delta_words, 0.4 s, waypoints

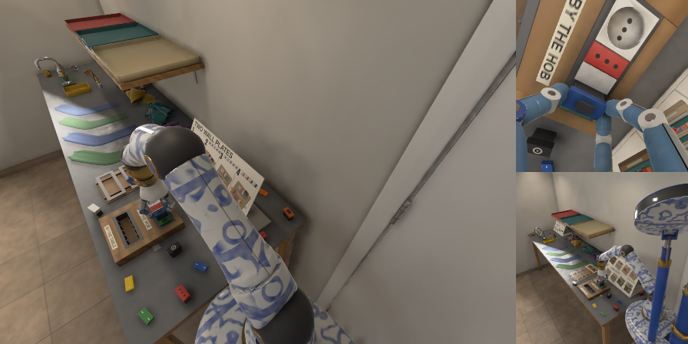R -335 670 491, 3 100 3, 77 -4 64, 31, tips 0 -48 147, 8 7 147, -9 7 147. Base. Head -39 45. Camera 742, 0 70 71, 100 0 0

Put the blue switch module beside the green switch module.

R right 1 down 20 close 15t500511499i498493498m501493499 B500500500
